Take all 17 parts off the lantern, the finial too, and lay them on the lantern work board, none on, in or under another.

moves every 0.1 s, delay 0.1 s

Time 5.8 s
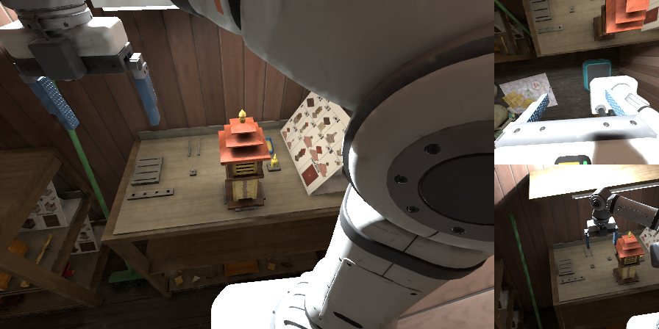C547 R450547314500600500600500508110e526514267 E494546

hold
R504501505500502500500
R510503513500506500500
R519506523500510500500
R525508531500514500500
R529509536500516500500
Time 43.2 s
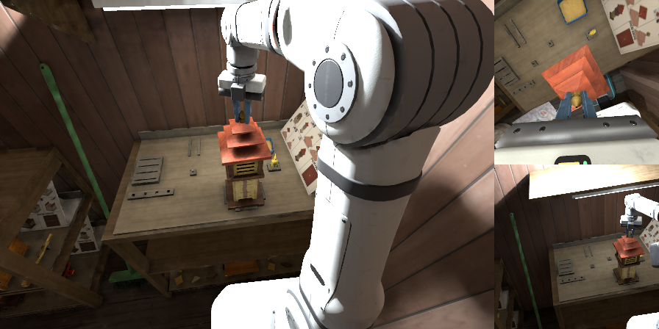C547 R497589374500600500598500479018e525517287 E494546

R500500500500457500500
R500500500500457500500
R500500500500457501500
R500500500500457501500
R500500500501457500500
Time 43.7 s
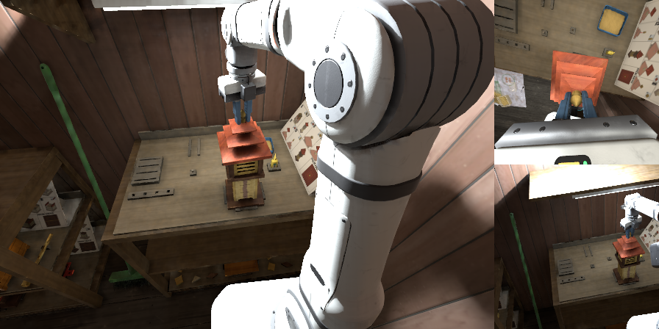C547 R497589374500600500587500550019e525517287 E494546

R500500500501457500500
R500500499500457500500
R500500500500457500500
R500500500500458500500
R500500500501458500500
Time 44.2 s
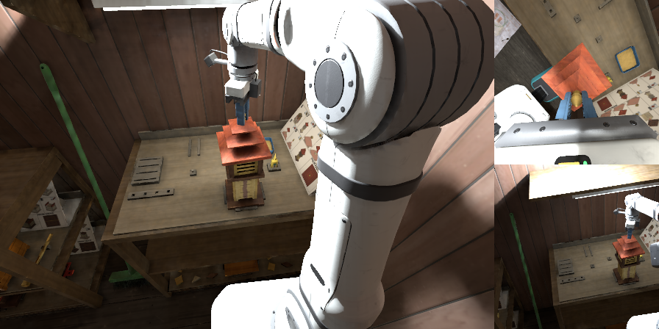C547 R497589374499600500529500596018e525517287 E494546

R500500500501457500500
R500499499500457500500
R500499499500457500500
R500500500500457500500
R500500500500457500500
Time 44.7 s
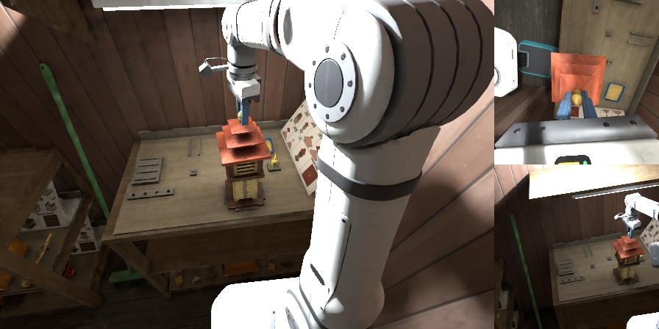C547 R497589374499600500457500590018e526517287 E494546

R500500500500457500500
R499499500501457500500
R500499499501462500500
R500499499500477500500
hold
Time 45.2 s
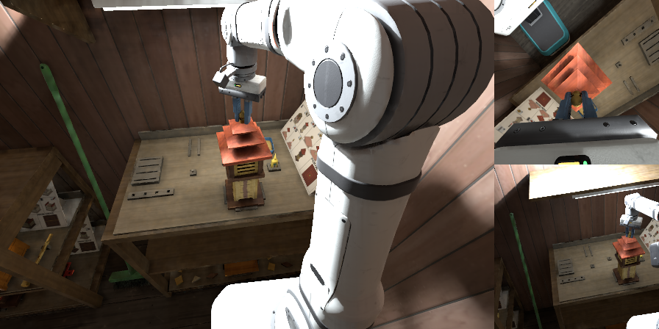C547 R497589375499600500408500538018e525517287 E494546

R501499500500499500500
hold
R500499499500500500500
hold
R499499500
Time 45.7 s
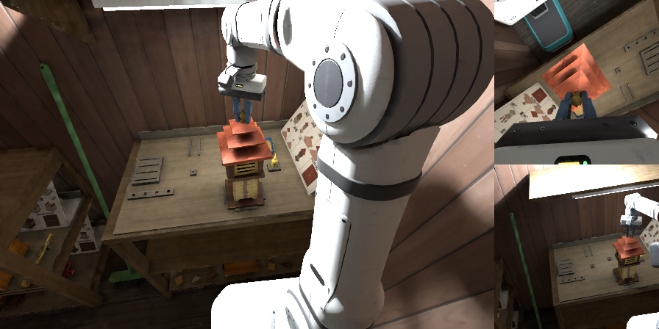C547 R497589374500600500405500531018e525517287 E494546

hold
R500498500
R500497500
hold
R500500499
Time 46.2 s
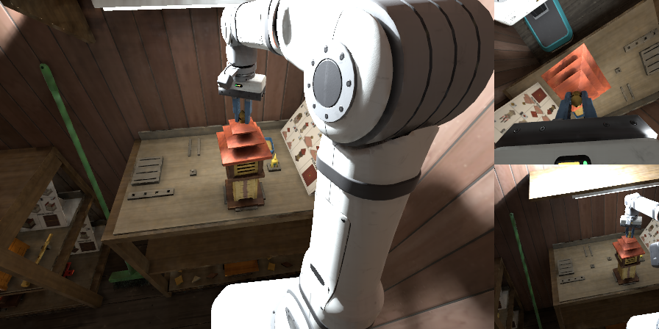C547 R497589375500600499405500531018e525517287 E494546

hold
hold
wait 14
R500500500500500500515
R500500500500500500511
hold
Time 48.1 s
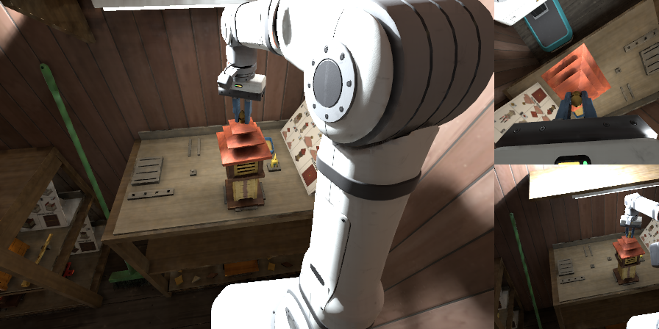C547 R497589375500600499405500531018e525517287 E494546

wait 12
R500499500
hold
hold
hold
hold
hold
R500500500500507500500
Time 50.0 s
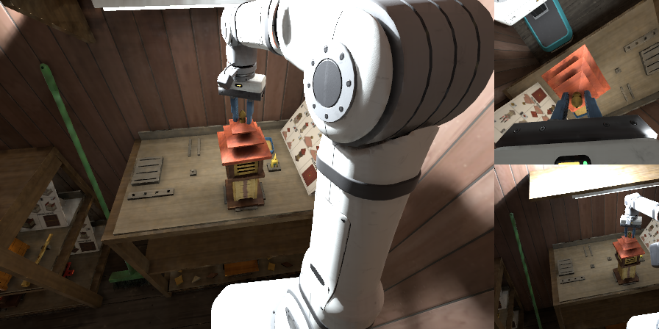C547 R497589375500600499405500531029e525517287 E494546

R500500500500519500500
R501500500500529500500
R501499500500533500500
R500499500500533500500
R500499500500532500500
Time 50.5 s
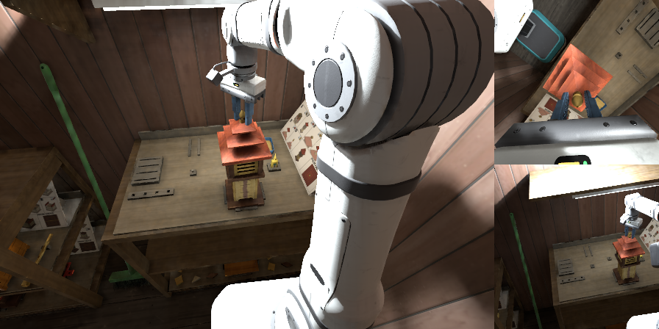C547 R497589375499600500425500566029e525517287 E494546

R500500500500532500500
R500500500500533500500
R500500500500533500500
R499500500500533500500
R500500499499533500500
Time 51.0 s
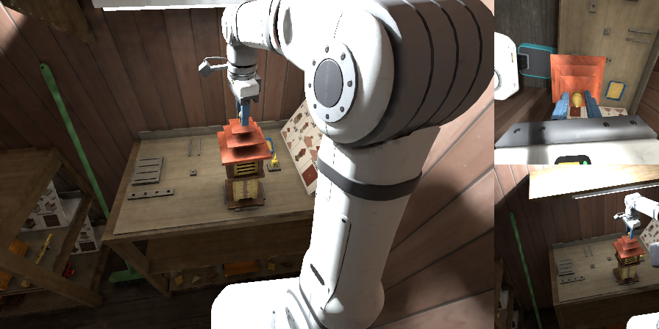C547 R497589375499600500474500596029e525517287 E494546

R500500499499533500500
R500500500500532500500
R500500500500532500500
R500499500500533500500
R500499500500533500500
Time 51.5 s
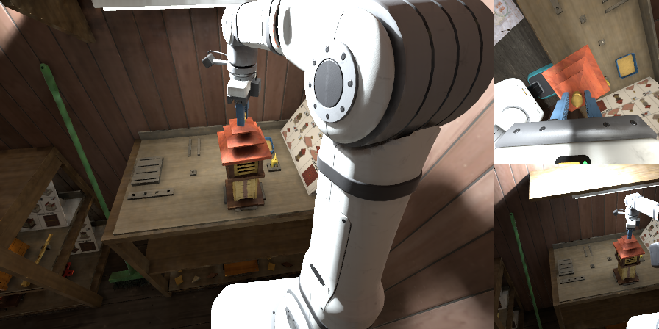C547 R497589374499600500531500595029e526517287 E494546

R500500500500532500500
R500500500500532500500
R500500500500533500500
R500500500500533500500
R500500500500533500500
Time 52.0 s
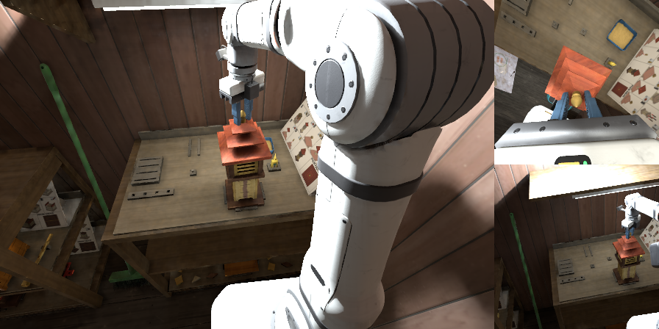C547 R497589375499600501578500562029e526517287 E494546

R501500500500533500500
R501500500499533500500
R500500499499532500500
R500499500500532500500
R500499500500533500500
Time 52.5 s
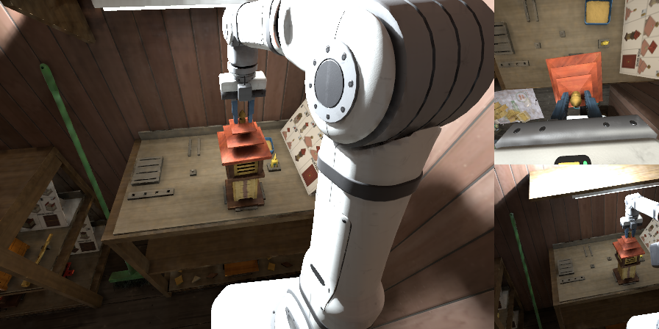C547 R497589374500600500600500509029e526517287 E494546

R500500500500533500500
R500500500500526500500
R500500500500513500500
hold
hold
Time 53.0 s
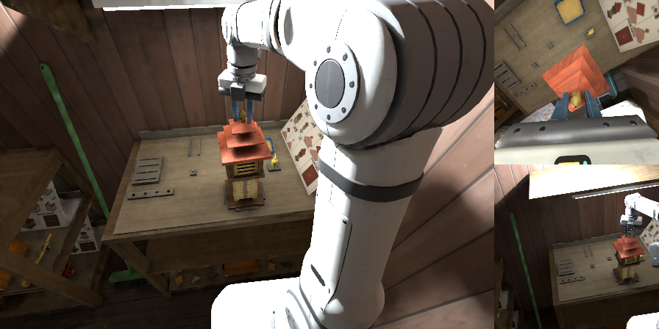C547 R497589374500600500595500469029e526517287 E494546

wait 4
R500500500500500500495
hold
hold
R500500500500500500495
hold
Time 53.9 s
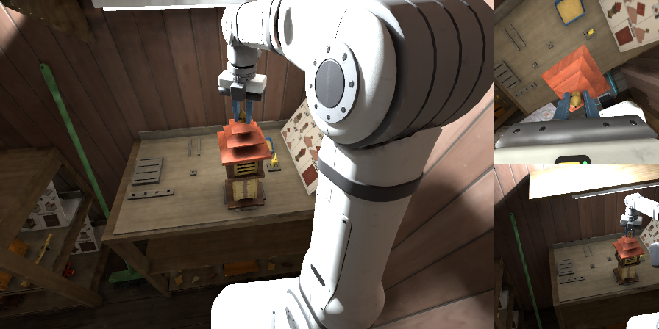C547 R497589374500600500595500469020e526517287 E494546

R500500500500500500495
hold
R500500499500500500495
R501500499500500500504
hold
hold
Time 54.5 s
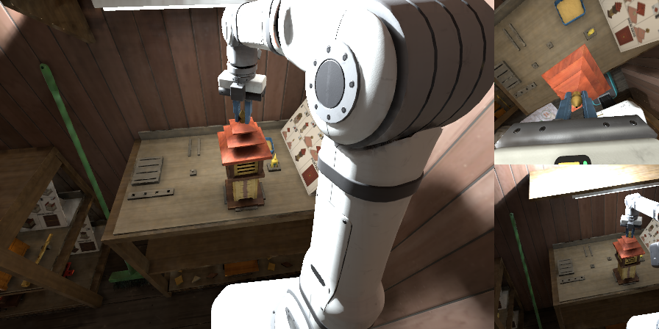C547 R497589374500600500595500469018e526517286 E494546

R500500500
hold
hold
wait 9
R500499500500491500500
R500499500500475500500
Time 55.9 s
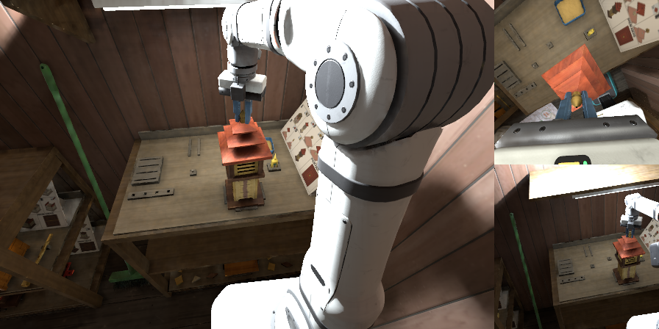C547 R497589374500600500595500469018e526517287 E494546

R500500500500463500500
R500500500500458500500
R500500500501457500500
R500499500501457500500
R501499500500457500500
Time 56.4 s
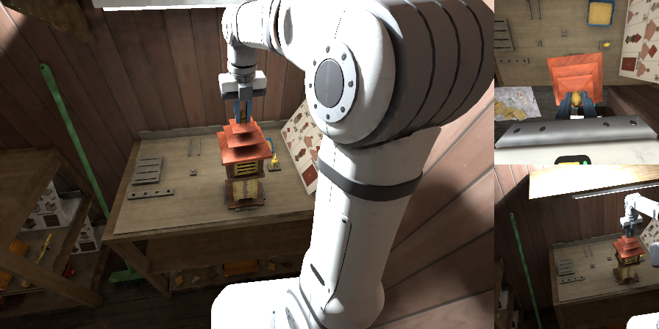C547 R497589374499600500596501527019e526517287 E494546

R501499500500457500500
R500499501500457500500
R499500500500458500500
R500500500500458500500
R500500499500457500500
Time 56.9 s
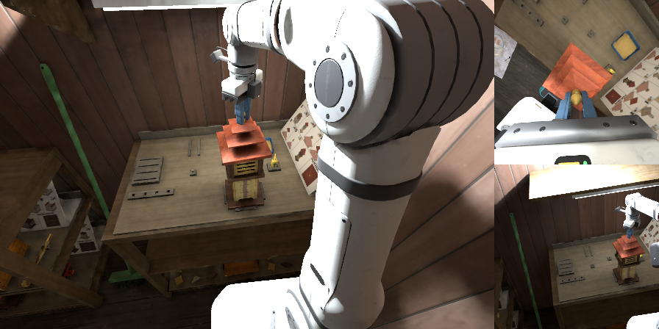C547 R498589375499600500552501585019e525517287 E494546

R501499499501457500500
R500499500501457500500
R500499500500457500500
R500499500500457500500
R500499500500457500500
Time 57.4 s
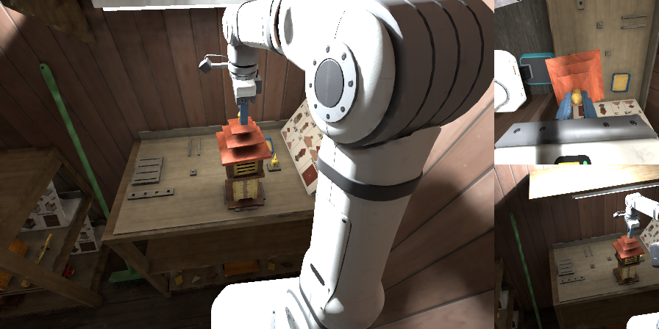C547 R498589375499600500480500598018e525517287 E494546

R500500499500457500500
R499500499500457500500
R499500500500458500500
R500500501500458500500
R500499501500466500500
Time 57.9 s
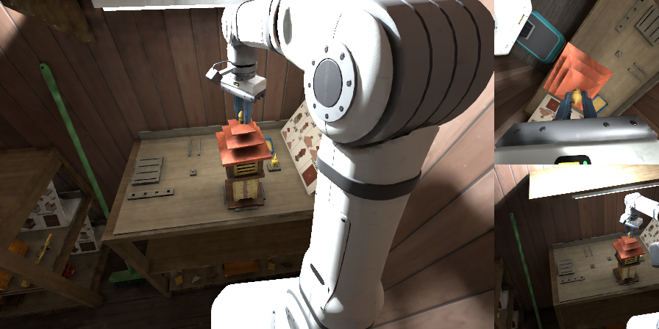C547 R498589375500600499419500559019e525517287 E494546

R501499500500482500500
hold
hold
hold
hold
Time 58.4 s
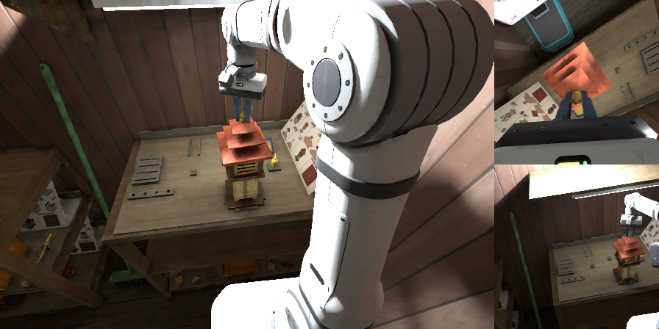C547 R498589375500600499405500531018e525517287 E494546

hold
hold
R500498499
hold
R500497500
R500500500
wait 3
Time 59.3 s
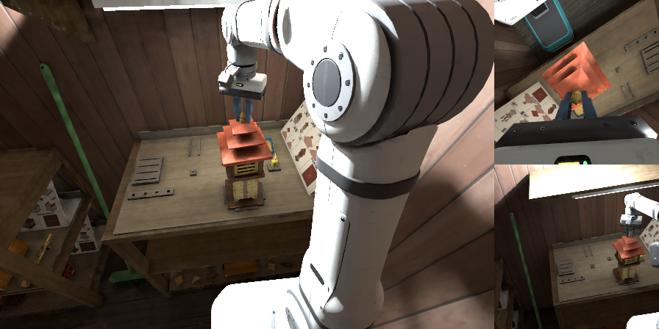C547 R498589375500600499405500532018e525517287 E494546

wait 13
R500500500500500500514
R500500500500500500511
hold
hold
hold
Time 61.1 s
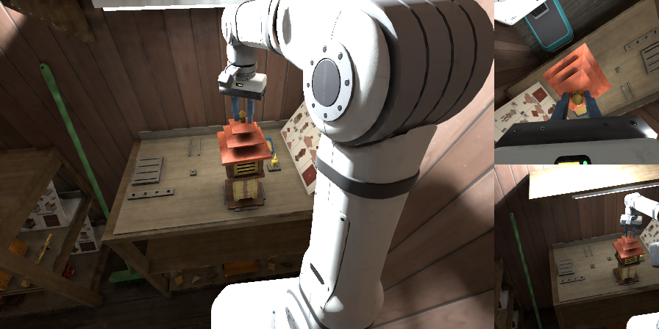C547 R498589375500600499405500532029e525517288 E494546

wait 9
R500499499500506500500
R500499499500518500500
R500500499500528500500
R500500500500532500500
R500500500500533500500
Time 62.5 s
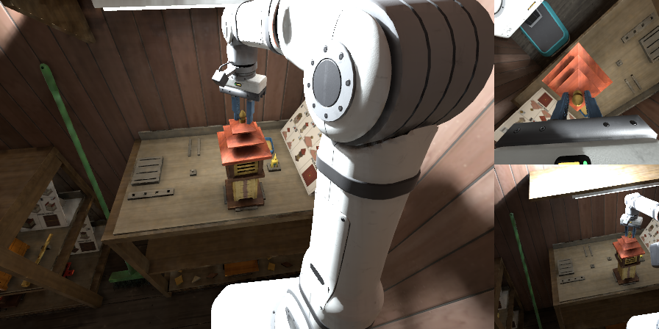C547 R498589375500600499414500551029e525517287 E494546

R499500500500533500500
R499500500500533500500
R500500500500533500500
R500500500500533500500
R500499499500532500500
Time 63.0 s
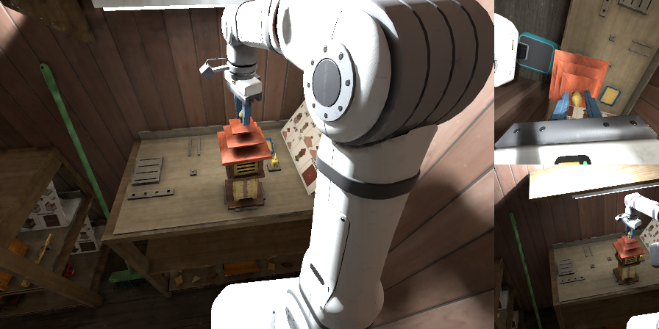C547 R498589375500600500457500590029e525517287 E494546

R500499499500532500500
R500500500499533500500
R500500500499533500500
R500500500500533500500
R500500499500532500500
